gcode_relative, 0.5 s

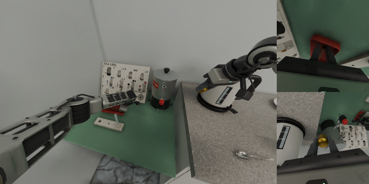R 479 -255 324, 43 18 -88, -27 96 6, 32. L 576 182 23, 22 44 -87, -98 8 -20, 21. Base. Head 5 40. Camera 124 7 580, 76 7 -64, 9 -100 0

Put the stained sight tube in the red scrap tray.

T1 G91 G1 X0.0 Y0.0 Z0.0 A0.0 B0.0 C0.0 S0.0
T2 G91 G1 X0.0 Y-0.2 Z28.5 A-0.2 B0.0 C0.5 S21.6
